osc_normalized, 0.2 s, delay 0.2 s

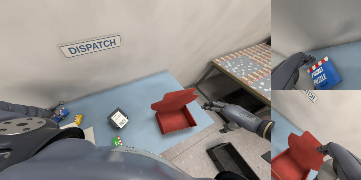R 334 -297 1150, 17 12 -98, 77 61 21, 96, tips 15 -12 123, 21 106 124, 4 107 125, -12 107 122, -28 104 102. L 226 703 824, 0 0 -100, -36 -93 0, 96, tips 15 12 123, 21 -106 124, 4 -106 125, -12 -107 122, -28 -103 103. Base. Camera 120 18 1565, 56 14 -82, 24 -97 0

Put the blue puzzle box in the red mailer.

[0.000, 0.000, 0.000, 0.000, 0.000, 0.000, -1.00, 0.000, 0.000, 0.000, 0.000, 0.000, 0.000, 0.000, 0.000, 0.000, 0.000, 0.000, 0.000, 0.000, 0.000, 0.000, -0.004, 0.000, -0.017, 0.000, 0.000, 0.000, -1.00, 0.000, 0.000, 0.000, 0.000, 0.000, 0.000, 0.000, 0.000, 0.000, 0.000, 0.000, 0.000, 0.000, 0.000, 0.000, 0.000, 0.000, 0.000]
